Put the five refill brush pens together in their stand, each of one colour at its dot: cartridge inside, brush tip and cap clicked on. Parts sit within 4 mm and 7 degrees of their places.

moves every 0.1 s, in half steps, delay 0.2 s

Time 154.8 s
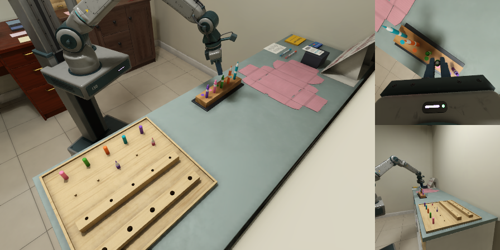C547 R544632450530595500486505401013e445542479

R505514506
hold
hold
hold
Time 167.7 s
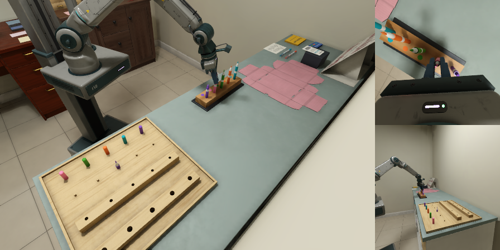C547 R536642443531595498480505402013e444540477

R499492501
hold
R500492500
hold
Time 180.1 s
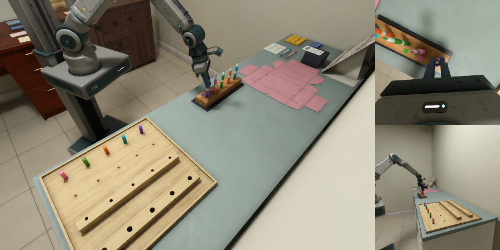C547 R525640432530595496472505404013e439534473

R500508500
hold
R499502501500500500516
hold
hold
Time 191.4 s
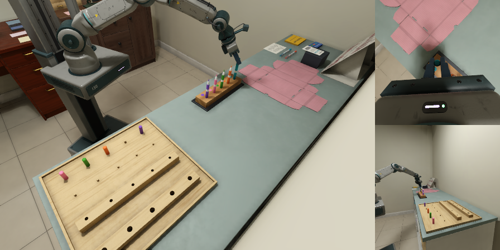C547 R569632474549587504499506400014e452556490

hold
R497502500500500500516
hold
R500500500
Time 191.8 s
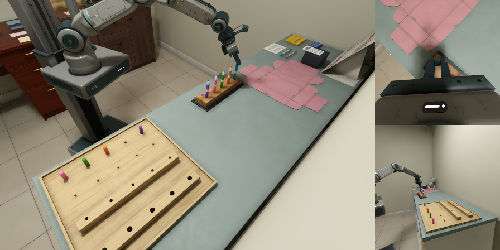C547 R568634473550587504499506400030e452556490

hold
hold
R500500500
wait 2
R500476500
R499452499
R492438494
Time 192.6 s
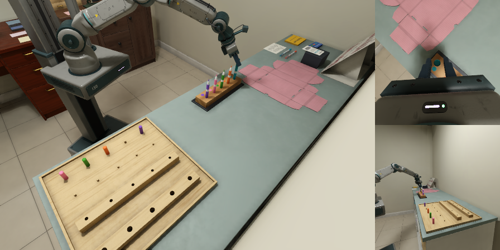C547 R568632474549587504499506400030e452556490

R482446486
R459462464500504500500
R433482442500508500500e456432496
R421500428500512500500
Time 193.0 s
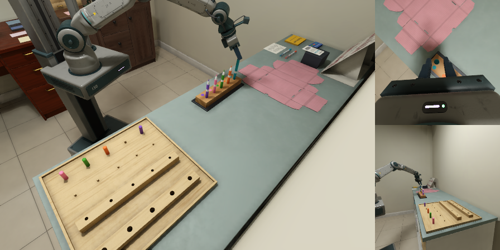C547 R566622472550587504498506400030e448547489

R420512424500516500500
R417516421499518501500
R413512419499518501500
R412512424501520501500
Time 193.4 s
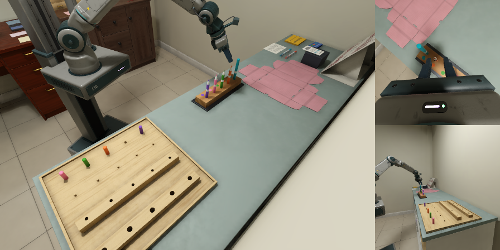C547 R547623454550586498487506401030e438534486

R413514425501522501500
R413514428499524501500
R411512426499524501500
R413514428500526500500e468472486
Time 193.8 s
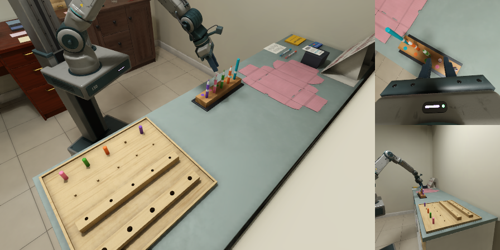C547 R530625440549587492474506404030e429525481

R414516427500526500500e472476485
R414516427500526503500e477480480
R414514424501526501500e477482475
R413514422500526500500e476484473
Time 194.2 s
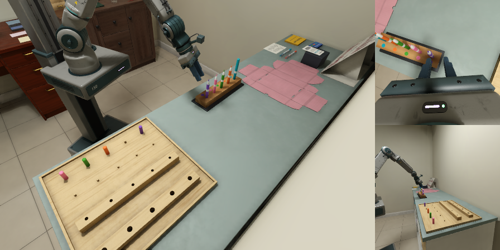C547 R508628423547587482455506411030e423519477

R412514424499528501500e475484469
R412512424499528501500e475486466
R413514422500526500500e478488464
R412514424500526500500e476490459
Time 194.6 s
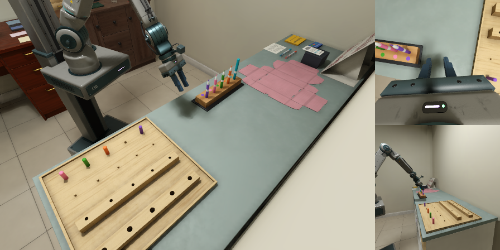C547 R491631410543587474440506420030e417516469

R410514425500526500500
R410514425500526500500
R410514425501524501500
R413514425501522501500
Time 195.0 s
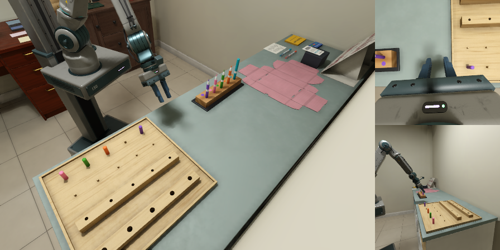C547 R471634394537586466426506433030e411514459

R413518425500522500500
R413518422500522500500
R412516424500520500500
R414514429500518500500
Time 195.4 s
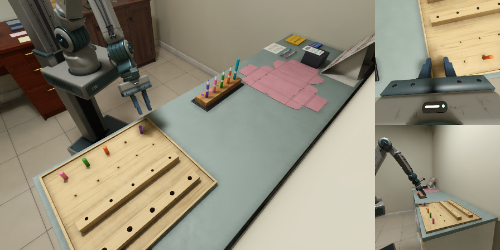C547 R452637379531587461416506447030e403513446

R413516431500516500500
R414522429500514500500
R417528429499510501500
R432536443
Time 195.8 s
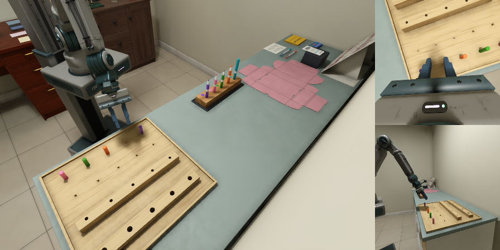C547 R431641362525587457409506459030e394515433

R452540459500502500500
R474536478
R489530488
hold
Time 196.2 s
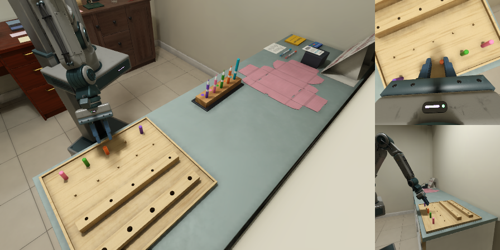C547 R420649353524587456408506461030e385520420

R500506500
hold
hold
R501514501
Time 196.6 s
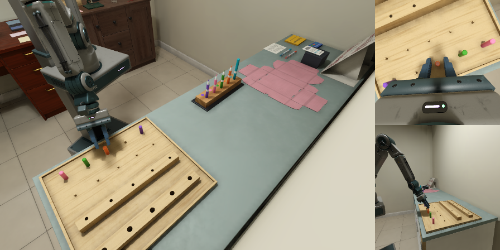C547 R419651352524587456408506461030e385521418

R501528504e491520473
R501538501e492526464
R500538500
R500532500
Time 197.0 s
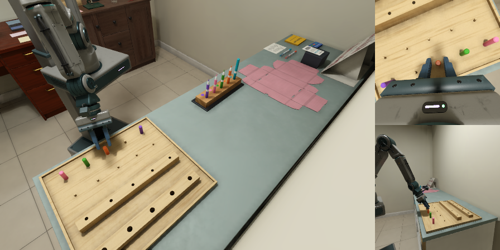C547 R420655353524587457408506461030e384525414

R500524500
R500512500
R500504500
hold
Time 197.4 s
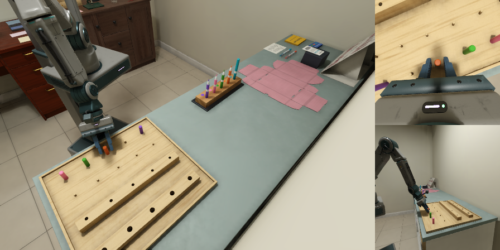C547 R420661353524587457408506461030e384529409

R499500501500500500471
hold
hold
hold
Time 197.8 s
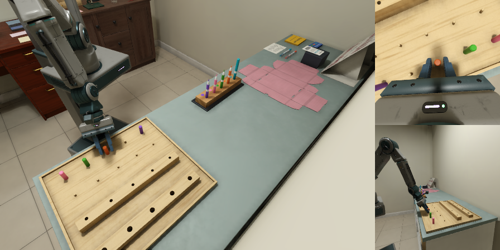C547 R419662353524587456408506461013e384529409

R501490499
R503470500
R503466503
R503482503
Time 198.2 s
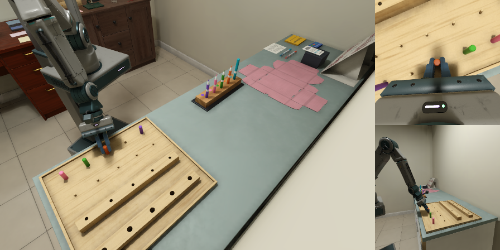C547 R420659353524587456408506461014e384527411

hold
hold
hold
R503478503
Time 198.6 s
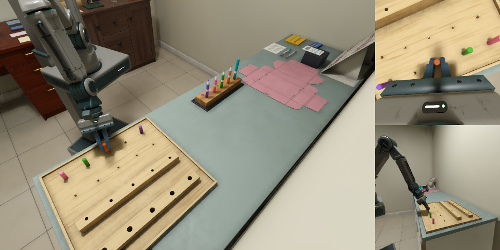C547 R420657353524587456408506461014e385525413

R511456509
R533438530500496500500
R556434549500492500500
R572440562500490500500
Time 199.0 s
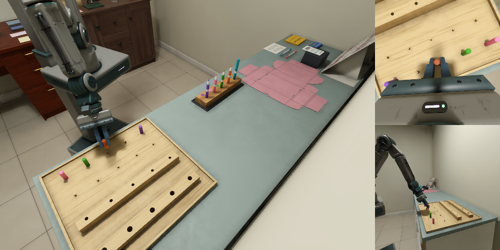C547 R423649356525587457409506460014e387520421

R577452567500488500500
R582464569500484500500
R583472571500482500500
R584476572500480500500
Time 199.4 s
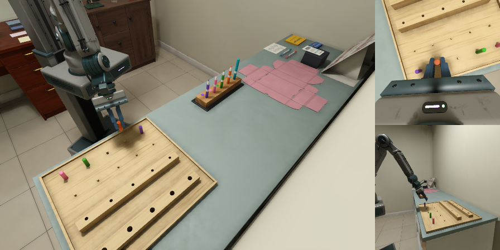C547 R439638369529587459413506452014e396513439

R587476572500478500500
R589478571500476500500
R591482571500474500500
R593486572500474500500
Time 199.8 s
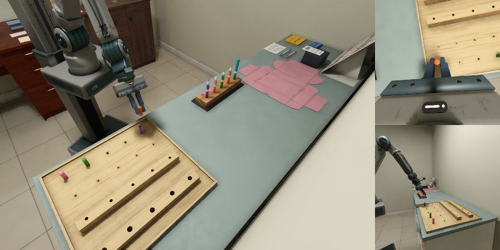C547 R458633383535587464421506439014e405512452

R593486575500474500500
R593484575500472500500
R593482572500472500500
R588482574500472500500e525510539
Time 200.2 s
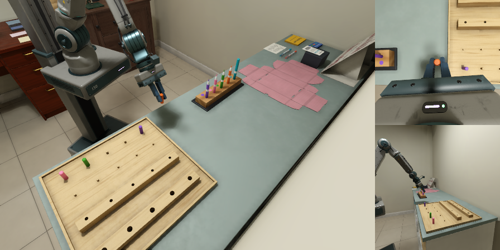C547 R479630398541587471435506424014e411513462

R584482578501472499500e522510536
R583484579501472499500e523512531
R584486575500472500500e526514525
R586488576500474500500
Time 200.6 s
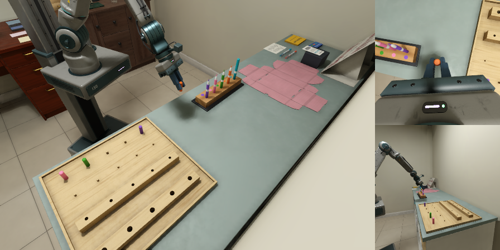C547 R500626416546587482454506412014e417516470

R587486578500474500500
R583484579499474499500
R581482580500476497500
R581482578501478499500
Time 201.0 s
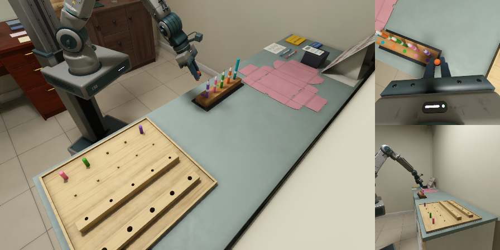C547 R517624430548587489469505405014e423520476

R581482575500478500500
R583482573500480500500
R584484575501482499500
R587492572501486499500
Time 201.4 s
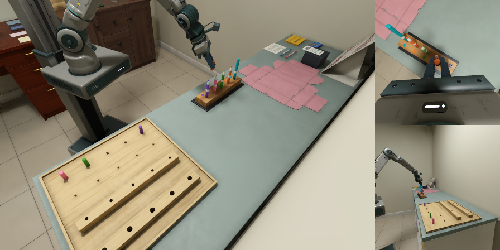C547 R537619448549587498486506401014e431526480

R589500568500488500500e551560529
R574512557499492499500e548560529
R556522544
R533524524
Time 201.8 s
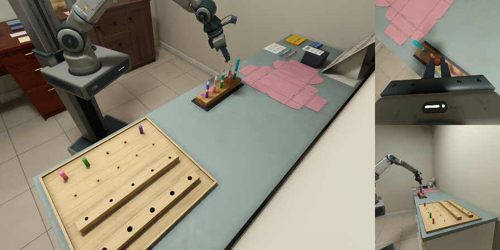C547 R553620460549587501493505400014e441538486

R515522508
R504514502
hold
hold
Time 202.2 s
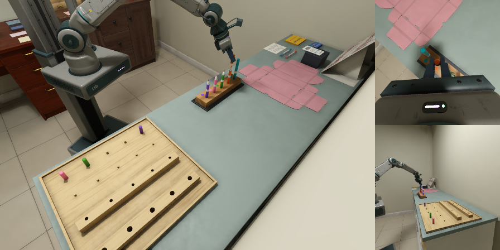C547 R558624464550587501493505400014e445543487

hold
R499516499
R497534497
R499540496
R499532496
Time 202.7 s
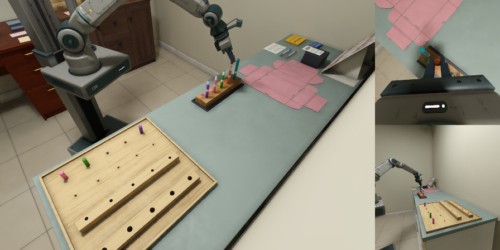C547 R558627464550587501493505400014e445544487

R499526499
R500524500
R500514500
hold
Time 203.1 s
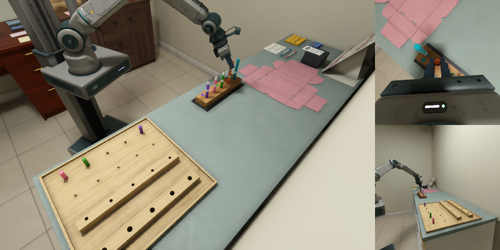C547 R558633463550587501493505400014e447546486

R500498497
R500490497
hold
hold
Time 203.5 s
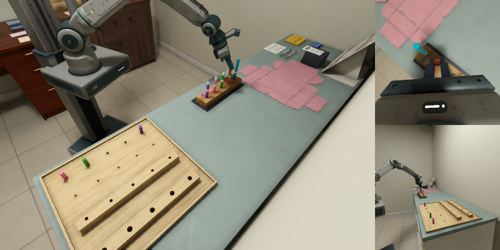C547 R558634463550587501493506400014e447546486

R499498499
hold
hold
hold
R500504500
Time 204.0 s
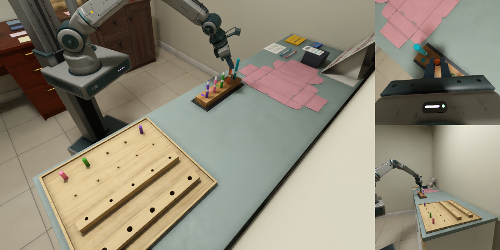C547 R558633463550586502493506400014e447545486

R499508501
R499508501
R497502500500500500516
R499500499
hold
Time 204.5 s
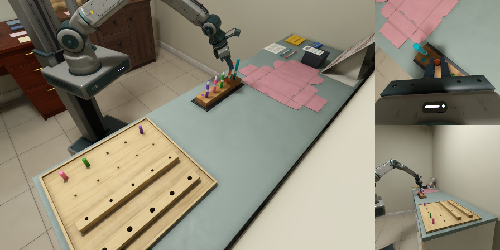C547 R558634463550587502493506400025e447545486

hold
hold
hold
R500474500
R500450500
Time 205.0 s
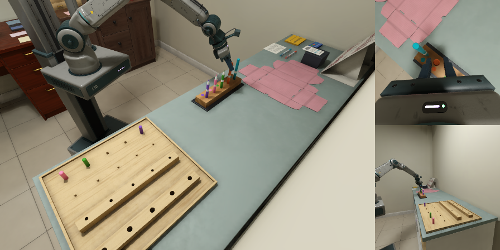C547 R558634463550587502493506400030e447546486

R493440493
R482450484
R457466458501504501500
R429482437500510503500
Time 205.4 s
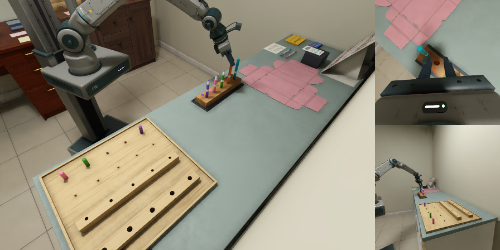C547 R556623461550587502493506400030e443540485

R414498424500514503500e455446484
R410510422500516503500
R410516422501518504500
R412518421501520504500
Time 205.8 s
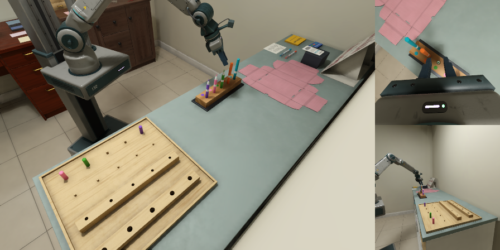C547 R542622449549587498486506401030e434529481

R412518421501522504500
R412518424500524506500
R412516424500524506500
R412516424501526504500
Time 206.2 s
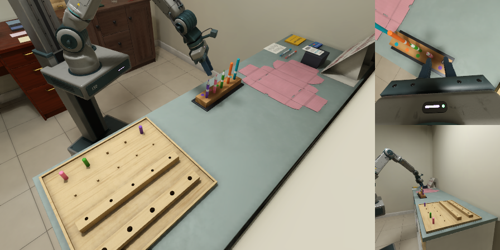C547 R522626432546588492471506405030e427522476

R410516422503528506500e479484486
R410516425503528506500e482488489
R411512429501528504500
R410508428501528504500
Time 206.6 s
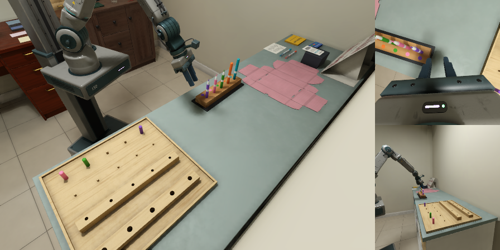C547 R499629415540590483451506413030e422518472

R410508425503528506500
R410512422503528506500
R414516424504528504500
R417516424504530504500
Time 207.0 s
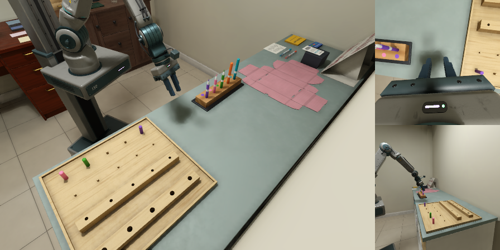C547 R482631401534591478436505423030e418516467

R414514424503528503500
R410512425503528503500e496502469
R407510422503528503500
R412512424504526504500
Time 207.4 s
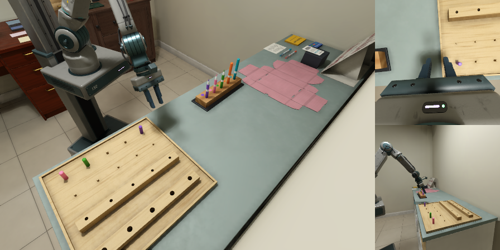C547 R463634386527593474421506438030e416516460

R410516422504524504500
R407516422503524503500
R409516423501522501500
R412516424503520500500
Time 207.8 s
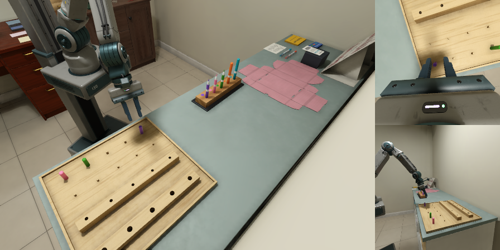C547 R443637370519594472411505455030e415518450

R412514426504520502500e494518443
R410514428503518503500e494520446
R413520428501514501500e485522436
R413532428500510500500e477526427
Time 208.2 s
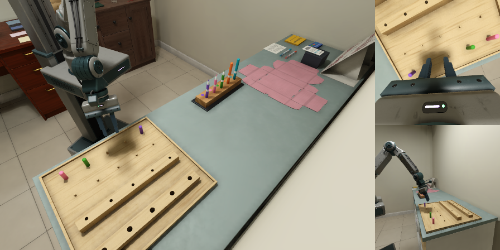C547 R423640355514595472405505469030e413521438

R428538438500506500500e477528429
R448538455
R473532476
R489526491
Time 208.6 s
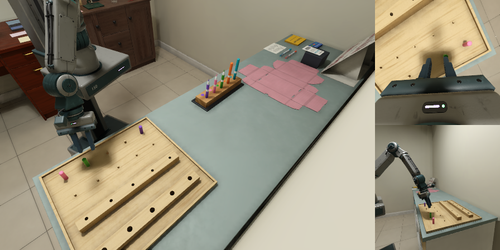C547 R407647342512595472403505475030e408527423

R497514500
hold
hold
hold
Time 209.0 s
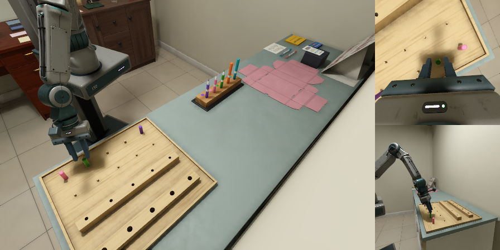C547 R404652340512595472403505475030e406528420

R501516501
R501532501
R501540501
R501538501
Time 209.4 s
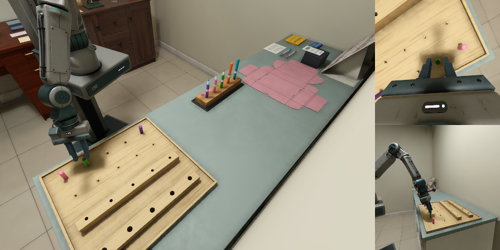C547 R404655340512595472403505475030e406530418

R501532501
R500522497
R500510497
hold
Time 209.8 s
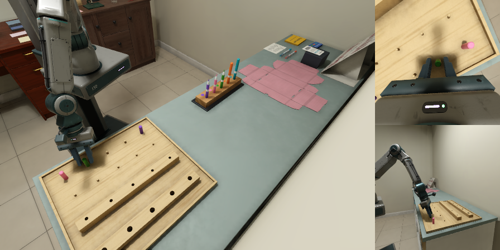C547 R404661340512595472403505475030e404533414

hold
R500500500500500500471
hold
hold
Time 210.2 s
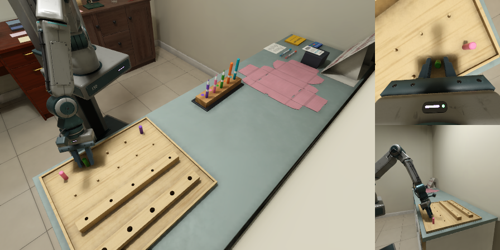C547 R404662340512595472403505475027e404533413

hold
R500498500
R500482500
R500468500
R501474501
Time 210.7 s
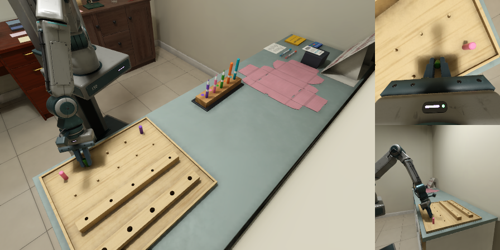C547 R404661340512595472403505475014e404532414

R501490501
hold
hold
R506476503
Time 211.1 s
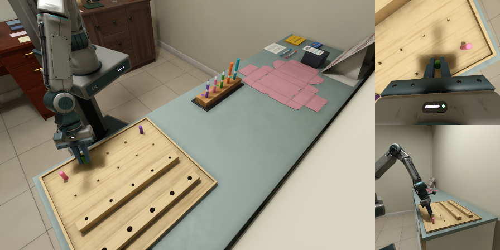C547 R404657340512595472403505475014e405531416

R514454509
R537438529500498500500
R560436548500494500500
R578442559500488500500
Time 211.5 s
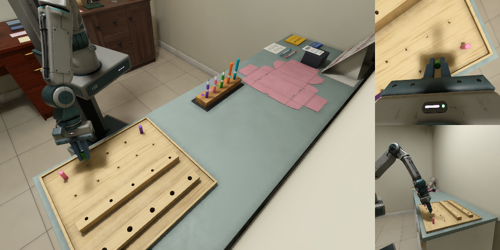C547 R410648344513595472404505474014e408527423

R585454566501484501500
R587466569501482501500e526480573
R587474572500480500500e519484569
R586478574500478500500e511484560
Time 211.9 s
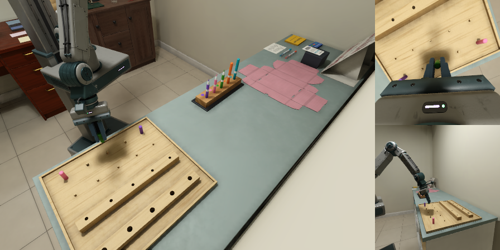C547 R428638358515595474407505462014e413520440

R583480573500478500500e506486554
R584484575501476499500e506488548
R586486574501474499500
R588482574500472500500
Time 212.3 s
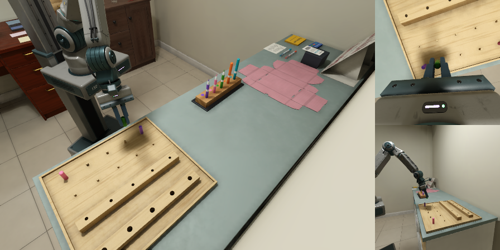C547 R444635371519595476414505449014e415517452

R590480575500472500500
R591484579500472500500
R590488581500470500500
R590486578500470500500
